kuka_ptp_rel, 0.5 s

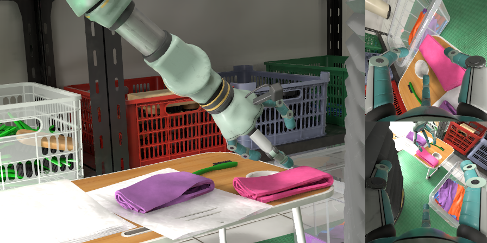R joints 10 43 -42 115 95 -48 67, 356 -54 457, 18 87 -46, 91 -32 -25, 142, tips 0 -82 147, 71 41 147, -71 41 147. L joints 32 63 -85 97 43 1 73, 420 269 348, 52 -56 -65, -85 -41 -33, 82, tips 0 49 147, 42 -24 147, -43 -25 146. Torso joints 30. Camera -608 178 594, 95 24 -19, 24 -97 -5

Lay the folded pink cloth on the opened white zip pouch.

L: PTP_REL {A1 0.57, A2 -0.01, A3 -0.80, A4 -0.08, A5 -0.03, A6 0.62, A7 -0.17}
L: GRIP(82.9)
